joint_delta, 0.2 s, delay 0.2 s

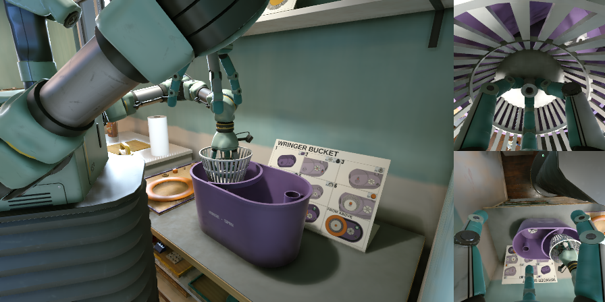R joints 124 31 -76 106 -106 141 121, 361 -128 1280, 0 0 -100, 0 100 0, 142, tips 0 -82 147, 71 41 147, -71 41 147. L joints 103 37 -105 110 -112 96 -12, 464 165 1002, 0 0 -100, 59 -81 0, 22, tips 0 19 145, 17 -9 145, -16 -9 145. Torso joints 397. Base. Camera 269 -629 1332, 23 93 -29, 97 -25 -1

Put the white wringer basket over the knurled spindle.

L451499484507452459535485t500488494i485510492m513509493 B500500500
